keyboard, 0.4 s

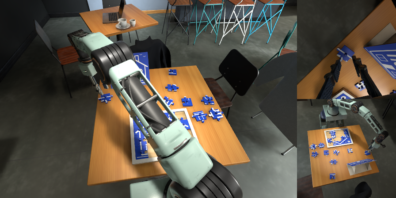R -256 581 579, 14 99 -5, 36 0 93, 40. Base. Camera 663, 0 76 65, 100 0 0

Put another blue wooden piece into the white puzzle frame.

> a1 f18 x4
